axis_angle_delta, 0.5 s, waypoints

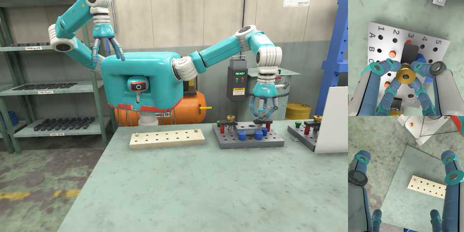R 352 40 320, 0 0 -100, 0 100 0, 126, tips 0 -73 123, 72 0 123, 0 72 123, -72 0 123. L 248 641 97, 0 0 -100, 19 98 0, 23, tips 0 18 123, 19 0 123, 0 -18 123, -18 0 123. Base. Camera 1062 601 395, -87 -35 -36, -36 93 -4

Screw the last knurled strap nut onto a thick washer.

right position: 0.0 0.0 0.0
left position: -0.1 0.1 -0.2; rotation: 0.00 0.00 -1.00 54.9; gripper: 0.9; thumb: 0.0 -1.5 -0.7; index: -2.0 0.1 -1.0; middle: 0.1 2.0 -1.0; ring: 1.9 0.1 -1.0
base: 0.0 0.0 0.0
